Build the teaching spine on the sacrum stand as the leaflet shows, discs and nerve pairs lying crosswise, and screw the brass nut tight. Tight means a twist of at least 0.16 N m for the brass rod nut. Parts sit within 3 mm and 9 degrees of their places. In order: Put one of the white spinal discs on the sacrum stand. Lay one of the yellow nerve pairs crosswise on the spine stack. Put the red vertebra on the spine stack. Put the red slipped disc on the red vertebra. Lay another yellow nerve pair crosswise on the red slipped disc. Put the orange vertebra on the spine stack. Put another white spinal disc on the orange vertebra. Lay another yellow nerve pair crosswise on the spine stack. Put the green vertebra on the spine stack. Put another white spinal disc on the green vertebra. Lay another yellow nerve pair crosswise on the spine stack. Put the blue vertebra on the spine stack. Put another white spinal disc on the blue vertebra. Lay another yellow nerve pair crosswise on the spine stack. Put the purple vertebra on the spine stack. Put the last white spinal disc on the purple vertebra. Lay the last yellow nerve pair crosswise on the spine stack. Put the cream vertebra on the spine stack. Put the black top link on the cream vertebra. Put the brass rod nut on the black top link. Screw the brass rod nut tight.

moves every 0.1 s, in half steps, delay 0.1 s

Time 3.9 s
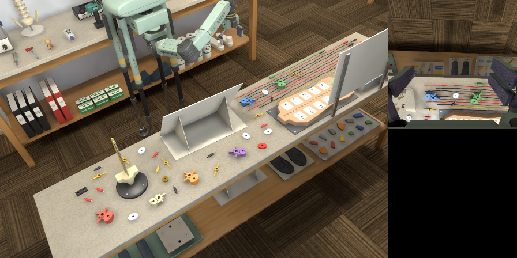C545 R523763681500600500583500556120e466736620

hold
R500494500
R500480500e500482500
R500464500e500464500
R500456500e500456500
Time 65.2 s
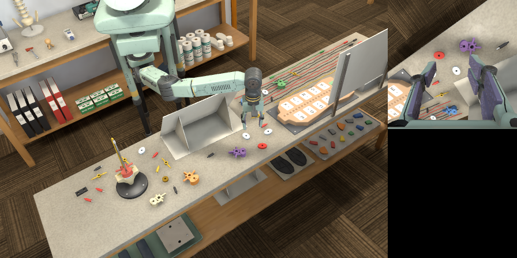C545 R538768518500600500400500502058e452725538

B483529500
B487522500
B493513500
hold
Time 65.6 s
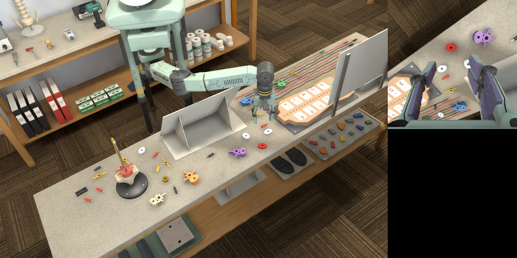C545 R549768524499600500400499502058e462725545

hold
hold
hold
hold
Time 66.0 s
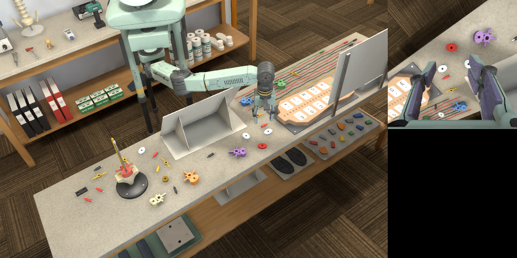C545 R548768523500600500400500502058e462725544

hold
hold
Re499484504
Re496466511
Re497456517
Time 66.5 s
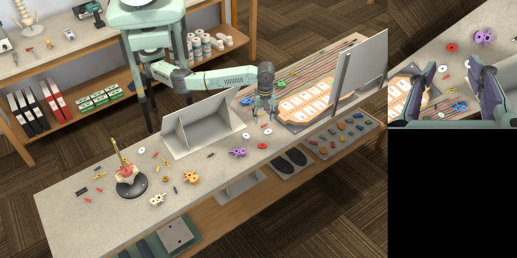C545 R548768523500600500400500502058e462722545

Re498458519
Re500458520
Re502460522
Re505462524
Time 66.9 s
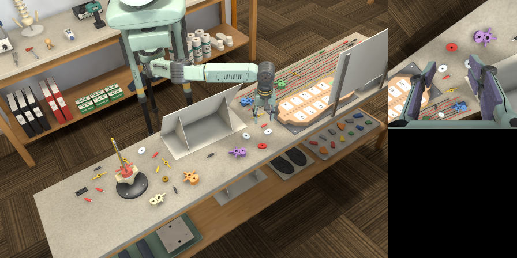C545 R548768523500600500400500502058e462713550

Re505466524
hold
hold
hold
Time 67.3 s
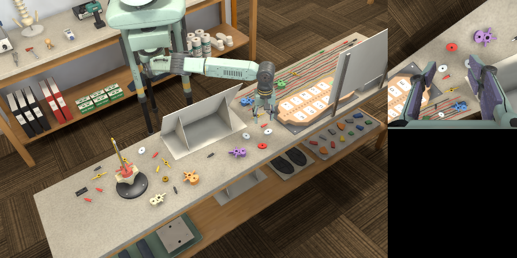C545 R548768524500600500400500502058e463709553

R500518500
R500538502e495520485
R500564500e491546467
R500584500500502500500e490562461
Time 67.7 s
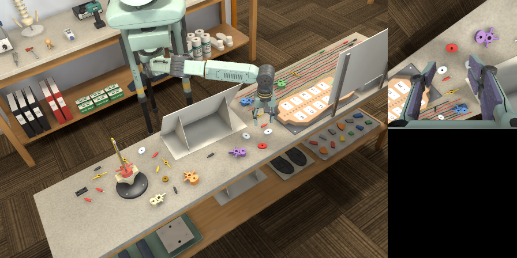C545 R548776524500600500400500502058e462714549

R500594502e494556469
R502592502
R502586502
R500576502
